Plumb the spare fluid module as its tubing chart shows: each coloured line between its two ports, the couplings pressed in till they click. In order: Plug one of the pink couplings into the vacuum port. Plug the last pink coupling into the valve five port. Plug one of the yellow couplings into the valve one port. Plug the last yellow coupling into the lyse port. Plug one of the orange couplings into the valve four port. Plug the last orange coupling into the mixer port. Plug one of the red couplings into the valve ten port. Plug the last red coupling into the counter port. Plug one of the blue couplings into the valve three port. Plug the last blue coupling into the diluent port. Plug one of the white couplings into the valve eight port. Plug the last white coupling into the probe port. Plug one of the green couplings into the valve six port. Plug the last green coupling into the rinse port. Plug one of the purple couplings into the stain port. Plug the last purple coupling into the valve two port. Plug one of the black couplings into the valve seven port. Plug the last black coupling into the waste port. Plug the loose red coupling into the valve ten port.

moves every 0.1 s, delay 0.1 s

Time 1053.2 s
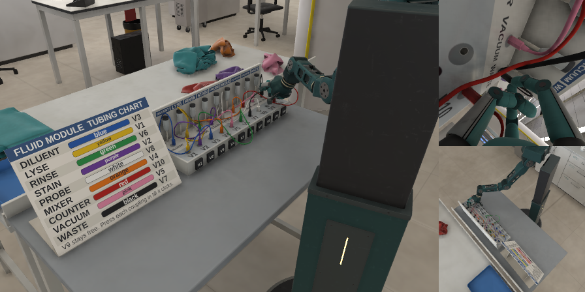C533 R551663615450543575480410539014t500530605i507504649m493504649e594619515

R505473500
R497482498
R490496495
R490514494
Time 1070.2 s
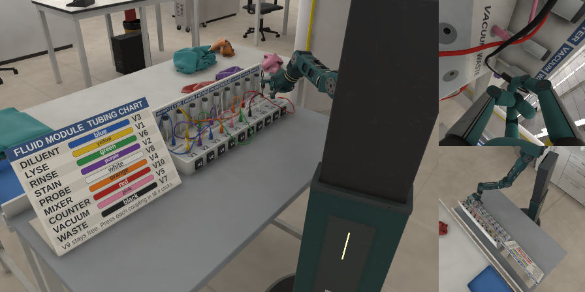C533 R551655613447539575479408533011t500526602i507504649m493504649e598614512

R497500488 B515500504
R496500487500501500500 B516500504
R496500487 B517500504
R497501486 B517500504
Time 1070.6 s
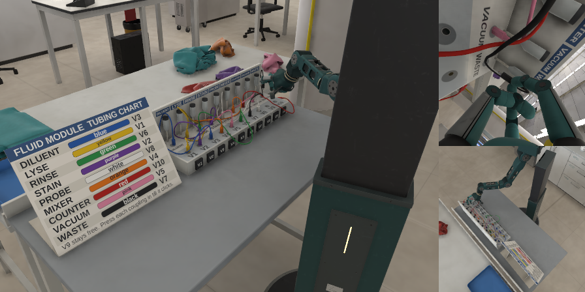C533 R551654613446538575479408532011t500526602i507504649m493504649e600617513

R497500486 B516500504
R497500486500501500500 B516500504
R497500486 B517500504
R497500487 B517500504
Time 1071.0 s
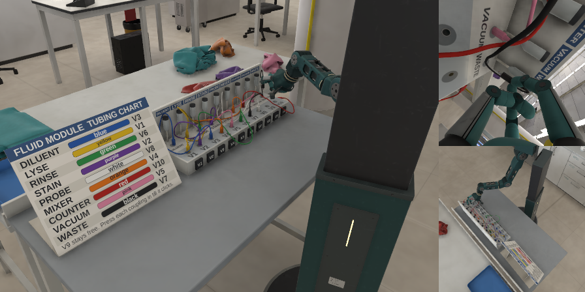C533 R551655613446539575479408532011t500526603i507504649m493504649e603619514

R498500488500501501500 B516500504
R498500489 B514500503
R498500489 B513500503
R498500489 B512500503
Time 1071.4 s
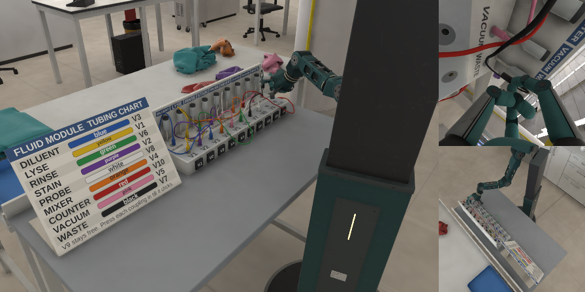C533 R551655613446538575480408533011t500526602i507504649m493504649e606621516

R499499490500501500500 B511500503
R499500492 B510500502
R499500494 B508500502
R500500496 B507500501
